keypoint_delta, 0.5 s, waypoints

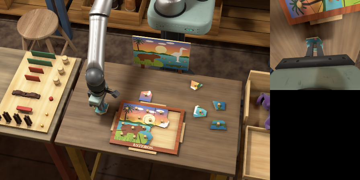R -224 1446 939, 0 100 0, -31 0 -95, 11. Base. Camera 1480, -4 81 58, 100 5 0

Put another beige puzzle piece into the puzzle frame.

R530471486502499493496499505 B500500500
